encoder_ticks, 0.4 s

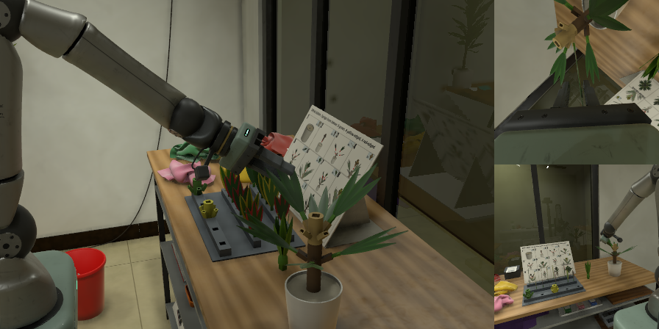R joints -15 3 -7 129 -107 26 70, 567 -25 309, 81 -32 -50, -17 69 -71, 26. Torso joints 504. Base. Camera 230 -918 703, 26 89 -37, 96 -29 -2
1883,2081,1965,3514,826,2340,2846,26,504,0,0,2048

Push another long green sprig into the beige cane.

1867,2022,1981,3543,909,2360,2770,26,504,0,0,2048
